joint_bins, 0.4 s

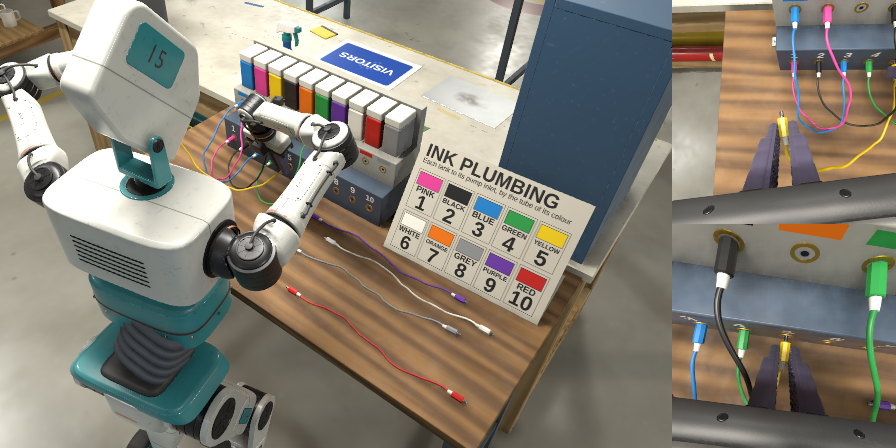R joints 106 9 -107 83 -95 77 -91, 563 -23 60, 37 -9 -93, -24 -97 0, 13. L joints 118 55 -92 110 -85 89 -129, 490 239 201, 38 -3 -93, -9 -100 0, 13. Torso joints 329. Base. Camera -577 -657 1071, 67 27 -69, 40 -91 3

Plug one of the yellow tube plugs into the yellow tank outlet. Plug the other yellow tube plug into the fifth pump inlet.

126 127 128 120 128 127 121 0 128 128 128 127 128 128 128 0 128 128 128 128
